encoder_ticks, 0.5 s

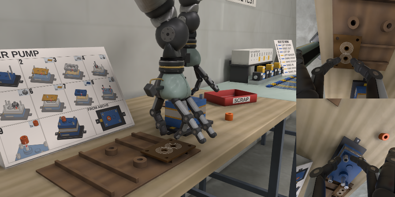R joints 96 8 -129 96 -51 2 -39, 477 -43 114, 0 1 -100, -82 -58 0, 21, tips 0 -20 145, 23 103 129, 0 19 147, -23 100 131. L joints 80 47 -122 121 -58 -26 -22, 343 230 66, 0 0 -100, 100 -1 0, 23, tips 0 21 145, 23 -103 129, 0 -20 146, -23 -103 129. Torso joints 926. Base. Camera -32 737 287, 65 -73 -21, -75 -66 -1
3145,2144,578,3143,1468,2076,1608,21,0,-20,145,23,103,129,0,19,147,-23,100,131,2955,2588,656,3429,1390,1749,1797,23,0,21,145,23,-103,129,0,-20,146,-23,-103,129,926,0,0,2048

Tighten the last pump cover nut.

3150,2138,575,3147,1468,2077,881,22,0,-21,145,23,103,129,0,19,146,-23,103,129,2957,2588,657,3431,1388,1750,1799,23,0,21,145,23,-103,129,0,-20,146,-23,-104,128,925,0,0,2048
